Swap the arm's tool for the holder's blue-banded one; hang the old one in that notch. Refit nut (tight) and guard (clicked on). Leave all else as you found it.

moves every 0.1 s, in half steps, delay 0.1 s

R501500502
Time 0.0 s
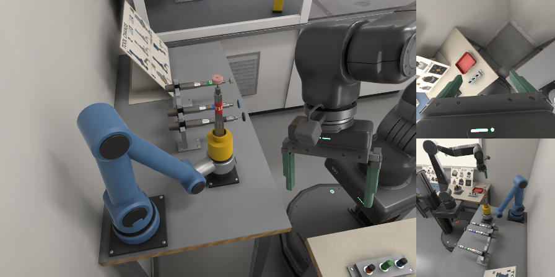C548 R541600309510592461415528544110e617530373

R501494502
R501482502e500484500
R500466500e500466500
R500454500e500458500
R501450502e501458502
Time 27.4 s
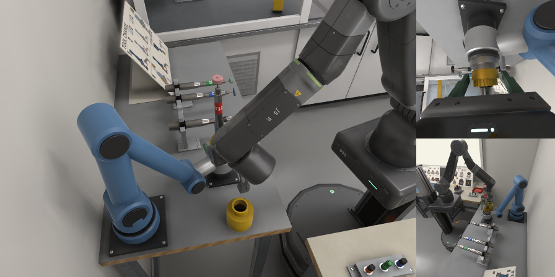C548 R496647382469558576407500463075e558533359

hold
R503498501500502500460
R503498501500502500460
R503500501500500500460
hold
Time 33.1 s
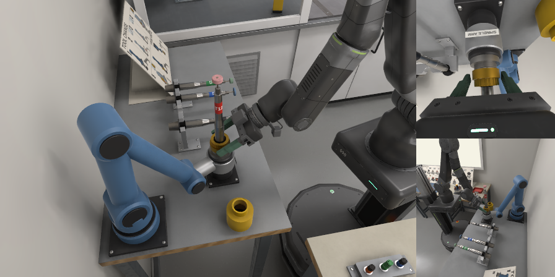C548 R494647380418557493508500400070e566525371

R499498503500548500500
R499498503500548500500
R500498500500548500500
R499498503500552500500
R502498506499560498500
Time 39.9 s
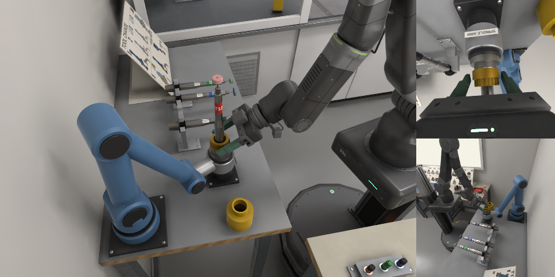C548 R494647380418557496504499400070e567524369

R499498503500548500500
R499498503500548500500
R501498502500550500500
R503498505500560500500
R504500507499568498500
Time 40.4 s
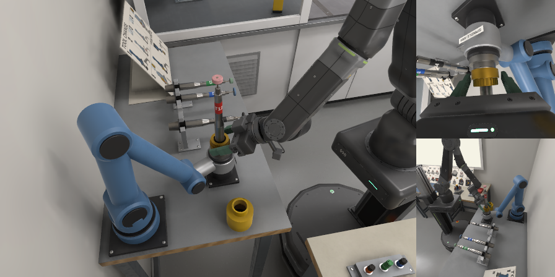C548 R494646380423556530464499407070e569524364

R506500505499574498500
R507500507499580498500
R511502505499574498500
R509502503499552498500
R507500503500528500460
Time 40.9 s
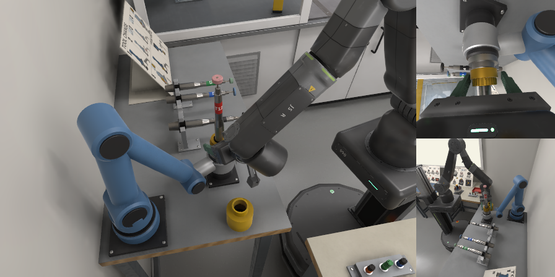C548 R495646382460557572413500451070e561530359

R504498502500512500460
R503498501500504500460
hold
R500500500500498500460
R500500500498498501490
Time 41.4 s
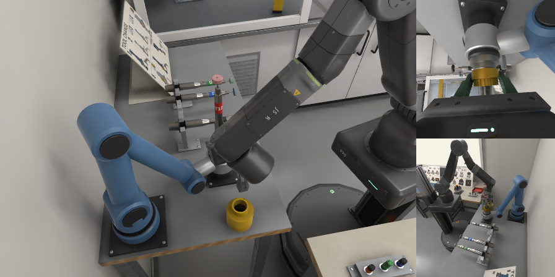C548 R496647382470557576407500464058e558532359

R500500500498500501490
R500500500500500500490
hold
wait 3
R497498499501480502500
R494498499501456502500
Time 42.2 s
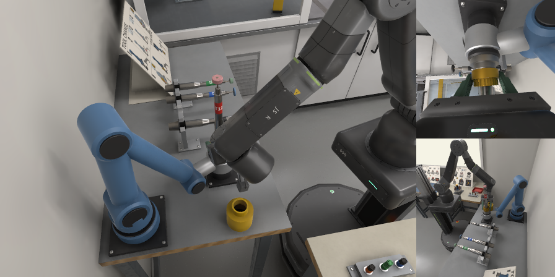C548 R496647382470558576407500464058e558532359

R492498498499436503500
R492498496498426501500
R491498494498424501500
R494498495501430502500
R496498493501438502500
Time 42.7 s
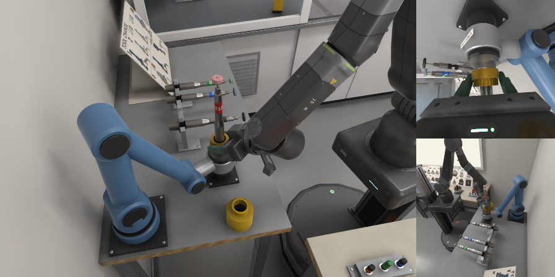C548 R494647381433557547443500418058e567525363

R497498495500446500500
R497498495500452500500
R498496497501456502500
R498496497501456502500
R499496496501454502500
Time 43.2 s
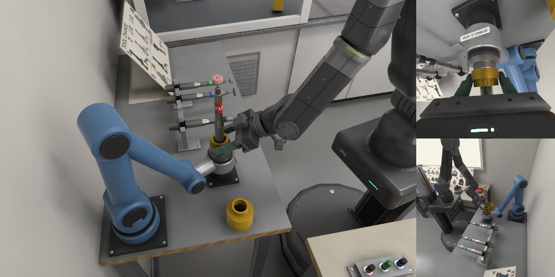C548 R494647380418557503496499400058e568524369

R499496496501452502500
R499496496501450502500
R498496494501448502500
R500496493502448503500
R500496493501446504500
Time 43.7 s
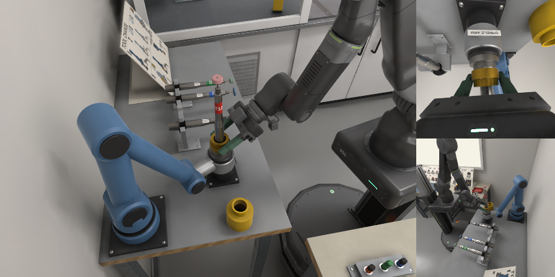C548 R494647378425558469538499407058e563526382

R502496492499440503500
R502496492499436503500
R504496492499432503500
R505496494499428503500
R505496494499422503500
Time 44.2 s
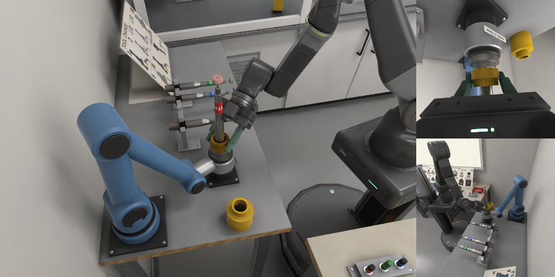C548 R495646377454558432582499443058e560532403

R508496494498420504500
R508498497498432504500
R506498498499450503514
R504498499499470503512
R502498499
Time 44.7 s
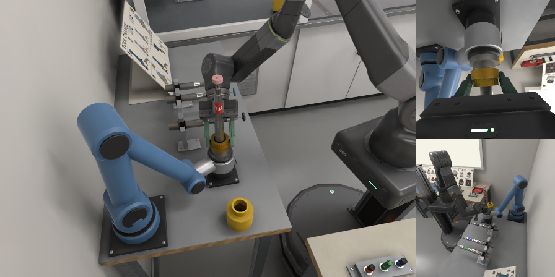C548 R497646376504558419600499505058e551542411

hold
hold
hold
hold
R499496498500516500500
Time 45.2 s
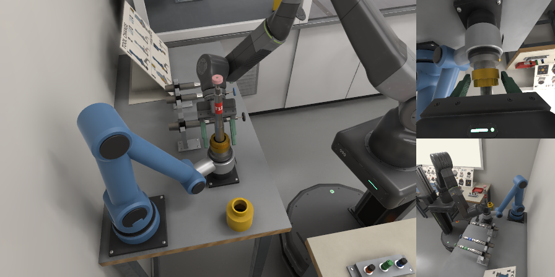C548 R497647376508557418600500510070e550544412

R496496498500536500500
R496496498498558501500
R494498499498576501500
R496498501500580500500
R494498502500576500500
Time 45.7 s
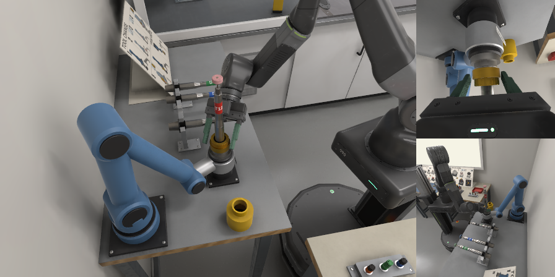C548 R495646376463556426589500455070e559534407

R495500503500572500500
R498502504502566499500
R499500503502562499500
R498498504503560501500
R498500504503558501500
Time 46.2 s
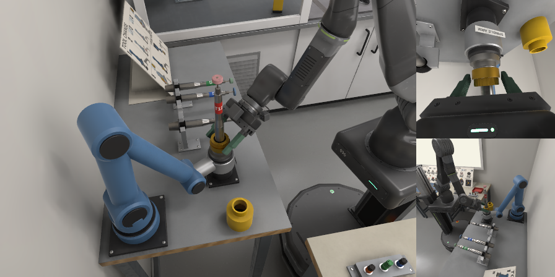C548 R494646378430557457552499415070e562528391

R501500504500554500500
R501498504500552500500
R499496503503552501500
R501498502503550501500
R501500502500548500500
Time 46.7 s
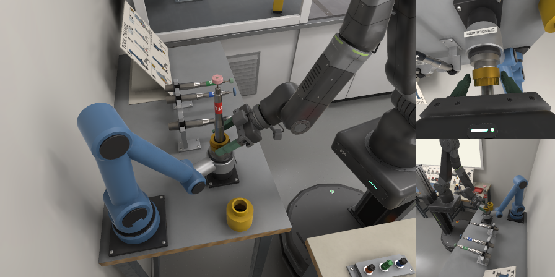C548 R494646380418557500500500400070e568524369

R499498503500548500500
R499498503500548500500
R501498502499552498500
R503500505499562498500
R504500507500570500500
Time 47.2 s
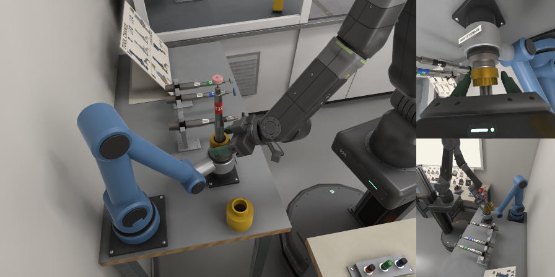C548 R494646381428557540452500412070e569524363

R507500507499576498500
R510500508499580498500
R511502505499572498500
R508502502499550498500
R506498501500526500460
